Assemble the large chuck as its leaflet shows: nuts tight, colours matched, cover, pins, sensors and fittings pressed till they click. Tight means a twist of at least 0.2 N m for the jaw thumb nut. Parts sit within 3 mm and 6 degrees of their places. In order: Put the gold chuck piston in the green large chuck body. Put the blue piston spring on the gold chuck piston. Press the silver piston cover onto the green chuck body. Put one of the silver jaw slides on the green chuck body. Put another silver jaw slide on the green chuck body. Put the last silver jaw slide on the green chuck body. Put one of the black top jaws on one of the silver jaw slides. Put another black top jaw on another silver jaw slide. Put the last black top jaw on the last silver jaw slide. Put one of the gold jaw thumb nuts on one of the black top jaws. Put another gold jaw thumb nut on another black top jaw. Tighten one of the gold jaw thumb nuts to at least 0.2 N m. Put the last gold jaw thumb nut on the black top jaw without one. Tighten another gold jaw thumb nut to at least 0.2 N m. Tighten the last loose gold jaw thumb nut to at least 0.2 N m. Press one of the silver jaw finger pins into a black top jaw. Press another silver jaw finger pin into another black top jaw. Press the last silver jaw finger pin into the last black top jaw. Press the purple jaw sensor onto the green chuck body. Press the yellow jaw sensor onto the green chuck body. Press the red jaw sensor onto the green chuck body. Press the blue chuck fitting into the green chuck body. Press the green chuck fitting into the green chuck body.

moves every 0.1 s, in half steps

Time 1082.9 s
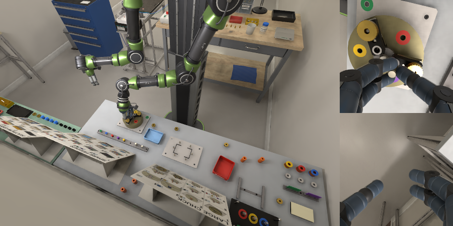C554 R350709482501600500533500406034t500474646i512525647m488525646e441648476 L425711401500600508473507404000t500508645i512493646m488491647e515643419

hold
hold
hold
L504506500
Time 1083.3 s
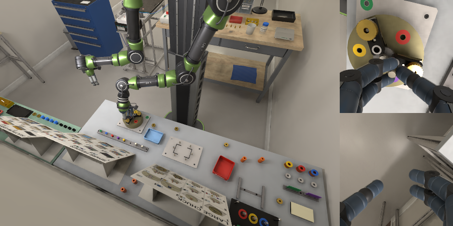C554 R350709482501600500533500406034t500474646i512525647m488525646e441648476 L424711401500600508473507404000t500508645i512493646m488491647e515643419

hold
hold
hold
hold
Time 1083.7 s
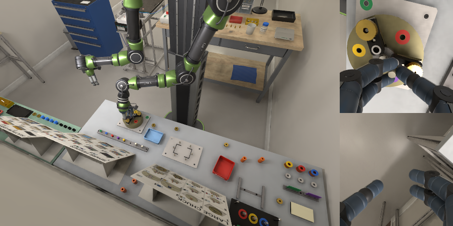C554 R350709482501600500533500406034t500474646i512525647m488525646e441648476 L424711401499600508473507404000t500508645i512493646m488491647e515643419

L505506503
hold
hold
hold
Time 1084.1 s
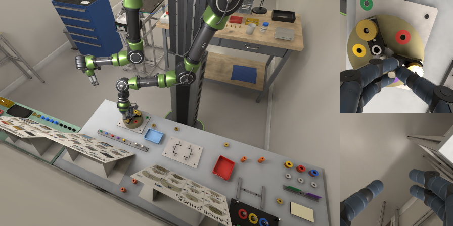C554 R350709482501600500533500406034t500474646i512525647m488525646e441648476 L424711401499600508473507404000t500508645i512493646m488491647e515643419

L504506500
hold
hold
hold
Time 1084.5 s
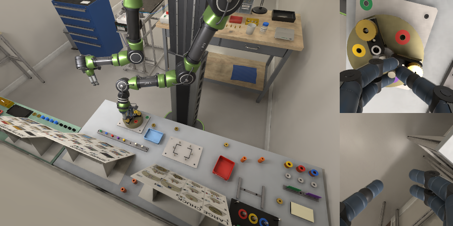C554 R350709482501600500533500406034t500474646i512525647m488525646e441648476 L424711401499600508473507404000t500508645i512493646m488491647e515643419

hold
L504508502
L505512503
hold
hold
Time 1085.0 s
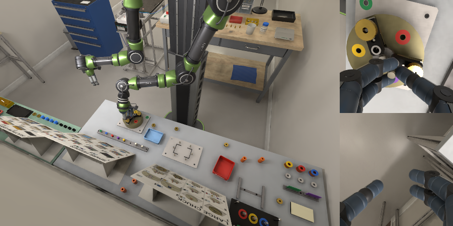C554 R350709482501600500533500406034t500474646i512525647m488525646e441648476 L424712401499600508473507404000t500507644i512493646m488492647e515643419

L506510501
L504512500
hold
L504510500
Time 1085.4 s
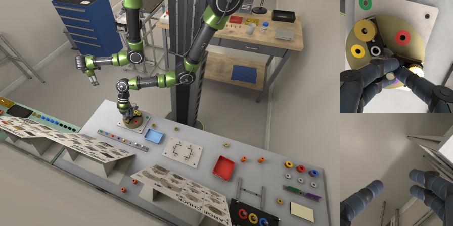C554 R350709482501600500533500406034t500474646i512525647m488525646e441648476 L424712401499600508473507404000t500507644i512495645m488492646e515643419

hold
L506510501
L506512501
hold
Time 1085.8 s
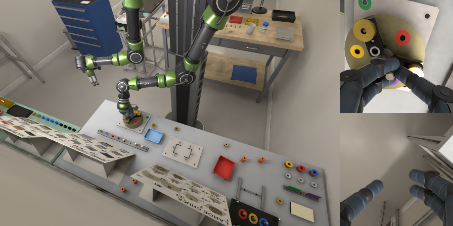C554 R350709482501600500533500406034t500474646i512525647m488525646e441648476 L424713401499600508473507404000t500506644i512495645m488493646e515643419

hold
hold
L505508503
L505508504t500498499i500501500
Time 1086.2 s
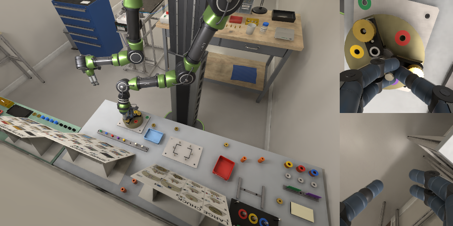C554 R350709482501600500533500406034t500474646i512525647m488525646e441648476 L424713401499600508473507404000t500506644i512495645m488493646e515643419

L505508507t500500499i500499500m500502499
L507508508t500503501i500496501m500499500
L507506508t500505502i500494502m500496501
L507506508t500508502i500490502m500493501
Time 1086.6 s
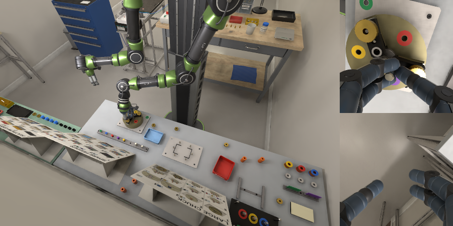C554 R350709482501600500533500406034t500474646i512525647m488525646e441648476 L425713401499600507473507404000t500508644i512495645m488493646e515643419

L507504508t500509502i500489503m500492501
L507502508t500510502i500487503m500491501
L505498507t500510503i500487504m500492502
L505496503t500512502i500493500m500494500
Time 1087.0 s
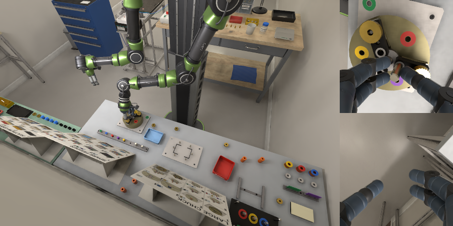C554 R350709482501600500533500406034t500474646i512525647m488525646e441648476 L425713403500600507473507404014t500514645i512483647m488484647e516644420

L504492500t500513502i500497500m500497500
L504490497i500500499
L502486496t500510502
L503482495t500508501
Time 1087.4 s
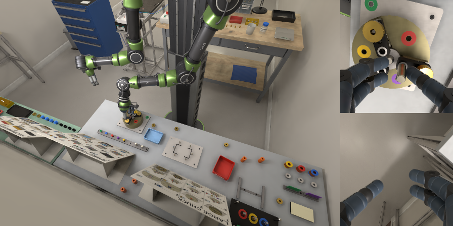C554 R350709482501600500533500406034t500474646i512525647m488525646e441648476 L425711403500600508473507404023t500522646i512482647m488482647e516644420

L503478495
L504476497t500504501
L504476500t500499500
L504476500t500494499
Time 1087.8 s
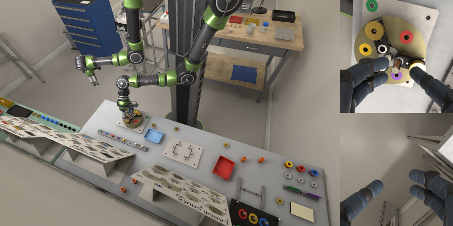C554 R350709482501600500533500406034t500474646i512525647m488525646e441648476 L425708402500600508473507404026t500526646i512482647m488482647e516644420

Lt500493499
hold
hold
L502498501
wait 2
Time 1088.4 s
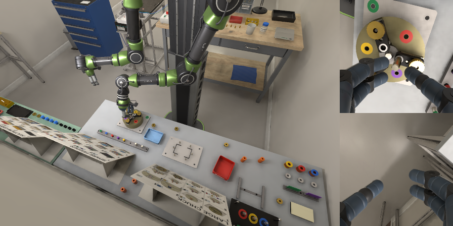C554 R350709482501600500533500406034t500474646i512525647m488525646e441648476 L425706402500600508473507404020t500519645i512482647m488482647e517644419

L503498504t500495500i500505500m500505500
L504500506
L502500510t500495500i500505500m500505500
L504500511t500495500i500505500m500506500
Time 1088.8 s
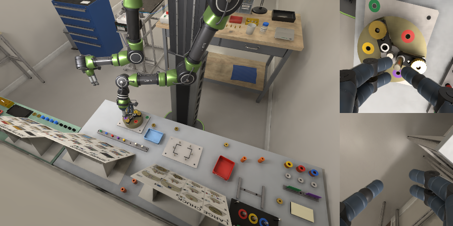C554 R350709482501600500533500406034t500474646i512525647m488525646e441648476 L425706403500600508473507404010t500514645i512487647m488487647e517644420

L504498511t500495500i500505500m500505500
L504498511t500495500i500505500m500506500
Lt500495500i500505500m500506500
Lt500495500i500505500m500505500
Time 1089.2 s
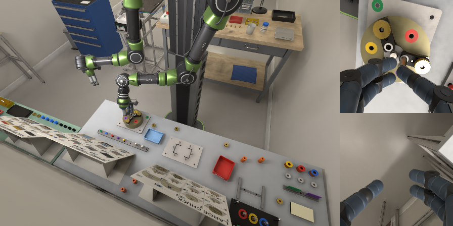C554 R350709482501600500533500406034t500474646i512525647m488525646e441648476 L425706405500600508473507404000t500508646i512493647m488494647e517644420

Lt500497499i500502499m500503499
Lt500494498i500505498m500505498
Lt500491496i500507497m500507497
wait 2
Lt500494497
L501500498
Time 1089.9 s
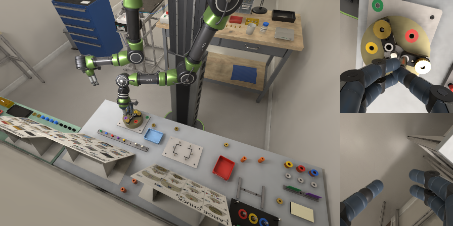C554 R350709482501600500533500406034t500474646i512525647m488525646e441648476 L425706405500600508473507404000t500504644i512496646m488497646e517644420

L500502496
L502504496
hold
L503504499
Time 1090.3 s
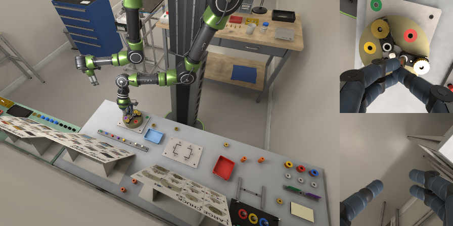C554 R350709482501600500533500406034t500474646i512525647m488525646e441648476 L425707404500600508473507404000t500504644i512496646m488497646e516644420

hold
L503504499
L502504501
L504504502
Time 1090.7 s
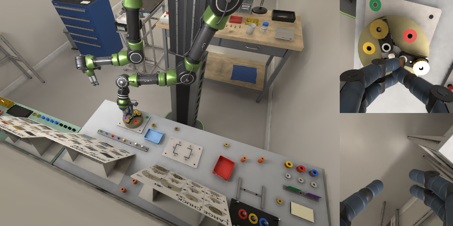C554 R350709482501600500533500406034t500474646i512525647m488525646e441648476 L425707404500600507473507404000t500503644i512496646m488497646e516644420

L504504502
hold
hold
L503502499
hold
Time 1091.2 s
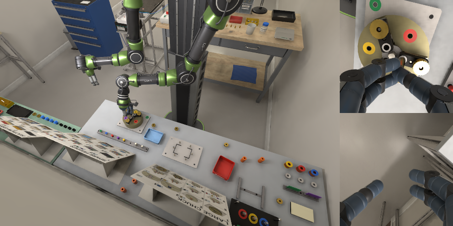C554 R350709482501600500533500406034t500474646i512525647m488525646e441648476 L425707404500600507473507404000t500503644i512496646m488497646e516644420

L504502497
L502502496
L502502496
L502502496
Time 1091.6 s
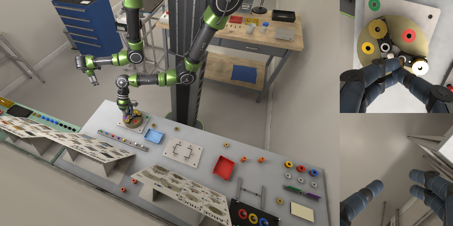C554 R350709482501600500533500406034t500474646i512525647m488525646e441648476 L425707403500600507473507404000t500503644i512496646m488497646e516644420

hold
hold
hold
hold
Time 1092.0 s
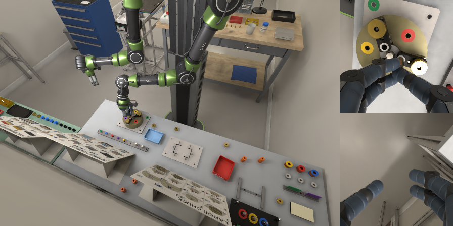C554 R350709482501600500533500406034t500474646i512525647m488525646e441648476 L425707403500600507473507404000t500503644i512496646m488497646e516644420

hold
L503506499
L503510499
L503514499
L504514497
L503512499
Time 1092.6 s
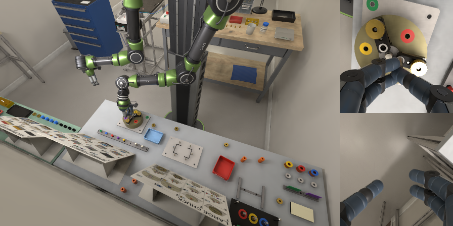C554 R350709482501600500533500406034t500474646i512525647m488525646e441648476 L425708403500600507473507404000t500502643i512496646m488496646e516643420

L503512499
hold
L504514500
L504514502
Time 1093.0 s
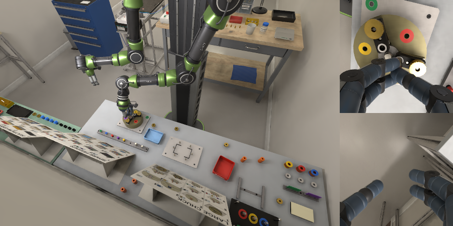C554 R350709482501600500533500406034t500474646i512525647m488525646e441648476 L425709402500600507473507404000t500501642i512496646m488496646e515643420

L504514502
L504514502
L504516502
hold
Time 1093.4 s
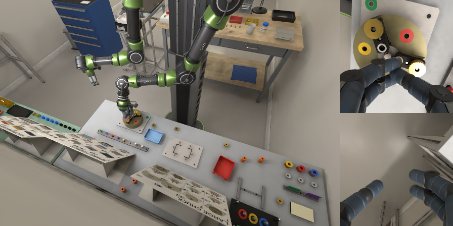C554 R350709482501600500533500406034t500474646i512525647m488525646e441648476 L425709402500600507473507404000t500500641i512496646m488496646e515643420

hold
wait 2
L502498501
L504496502
L505492498t500504502i500501499m500501499
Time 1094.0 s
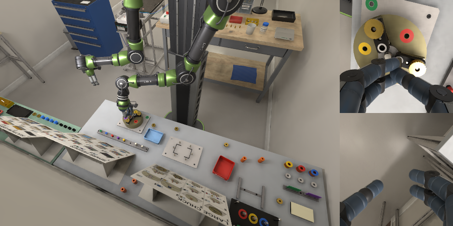C554 R350709482501600500533500406034t500474646i512525647m488525646e441648476 L425709402500600507473507404000t500501642i512496646m488496646e515643420

L507488495t500513502i500491500m500491500
L507482490t500517502i500486500m500485500
L508480484t500517502i500486501
L514490462497504501500m500490500
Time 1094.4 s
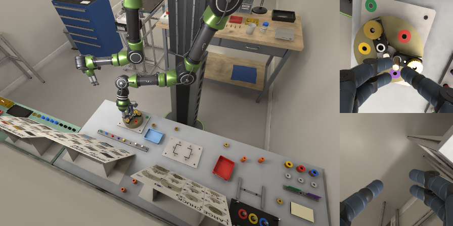C554 R350709482501600500533500406034t500474646i512525647m488525646e441648476 L425706401500600508473507404015t500517645i512485646m488485646e516644419

L520504439495508502500i500495501
L525516419493512501500m500498500
L526522413491514500500i500499500
L525522410491514500500
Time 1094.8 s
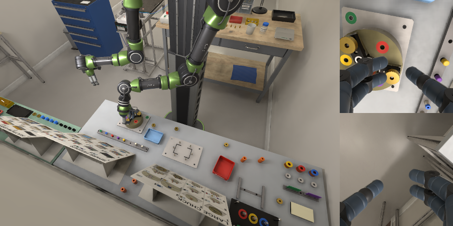C554 R350709482501600500533500406034t500474646i512525647m488525646e441648476 L428708389500600505467504406024t500521645i512480647m488480646e519645417

L525524410491514500500
L525528415
L524534418
L523538420
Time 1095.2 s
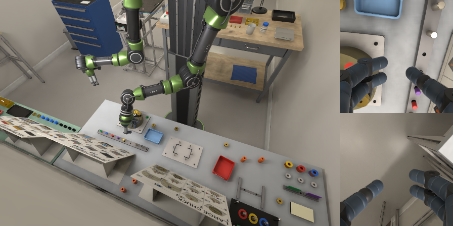C554 R350709482501600500533500406034t500474646i512525647m488525646e441648476 L432713375500600501462501408024t500521645i512480647m488480646e521645414

L523538420
L523540420
L523538424
L517536446
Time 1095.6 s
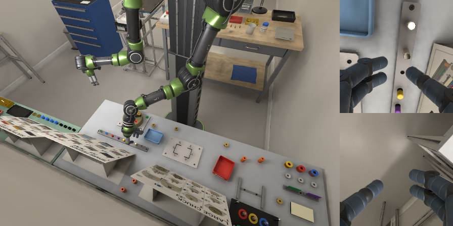C554 R350709482501600500533500406034t500474646i512525647m488525646e441648476 L435720361500600501462501408024t500521645i512480647m488480646e520644410

L511530472
L506520492
hold
hold
